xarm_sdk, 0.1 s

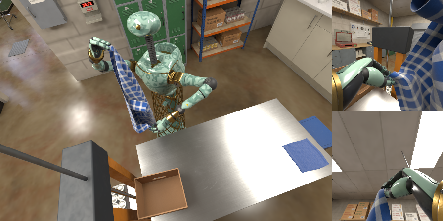R 362 39 776, -2 99 12, 34 -10 94, 0, tips 11 33 105, 18 41 105, 4 37 105. L 429 175 307, 25 -76 -60, -97 -20 -14, 0, tips 13 -33 105, 19 -43 106, 3 -38 105. Camera 722 527 1122, -44 -34 -83, -46 88 -11
right.set_servo_cartesian([361.9, 38.7, 776.4, 82.9, -19.4, -176.5])
right.set_gripper_position(0)
right.move_thumb(11.0, 33.0, 105.3)
right.move_index(18.1, 40.8, 105.1)
right.move_middle(3.5, 37.4, 104.9)
left.set_servo_cartesian([428.6, 175.1, 307.5, -166.9, -51.7, -88.6])
left.set_gripper_position(0)
left.move_thumb(13.2, -33.2, 105.5)
left.move_index(19.1, -43.0, 105.8)
left.move_middle(3.1, -38.1, 105.3)

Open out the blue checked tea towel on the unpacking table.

right.set_servo_cartesian([372.2, 31.9, 774.2, 85.1, -19.3, -180.8])
right.move_thumb(15.4, 57.8, 94.4)
right.move_index(15.7, 25.4, 97.2)
right.move_middle(4.3, 31.0, 101.1)
left.set_servo_cartesian([440.7, 189.9, 335.5, -162.7, -46.7, -86.8])
left.move_thumb(15.0, -57.6, 94.9)
left.move_index(15.6, -26.3, 97.9)
left.move_middle(4.3, -30.9, 101.1)
